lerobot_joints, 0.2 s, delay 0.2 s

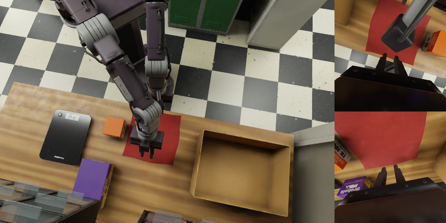R joints 0 70 49 -24 46 -121, 656 -265 58, 29 -29 -91, 70 71 0, 26. L joints -34 63 58 3 45 -7, 528 -132 69, 18 -16 -97, -63 -78 1, 26. Torso joints 735. Camera 740 -224 864, -22 15 -96, 56 83 0
{"right_j1.pos": -0.1, "right_j2.pos": 69.9, "right_j3.pos": 48.8, "right_j4.pos": -24.4, "right_j5.pos": 45.9, "right_j6.pos": -120.6, "right_grip.pos": 24, "left_j1.pos": -33.5, "left_j2.pos": 62.5, "left_j3.pos": 58.3, "left_j4.pos": 2.5, "left_j5.pos": 45.5, "left_j6.pos": -7.0, "left_grip.pos": 23, "t1.pos": 735.1}

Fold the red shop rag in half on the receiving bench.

{"right_j1.pos": 0.8, "right_j2.pos": 73.5, "right_j3.pos": 43.1, "right_j4.pos": -24.5, "right_j5.pos": 46.7, "right_j6.pos": -121.9, "right_grip.pos": 24, "left_j1.pos": -33.7, "left_j2.pos": 65.7, "left_j3.pos": 57.3, "left_j4.pos": 4.3, "left_j5.pos": 41.1, "left_j6.pos": -13.0, "left_grip.pos": 23, "t1.pos": 735.1}
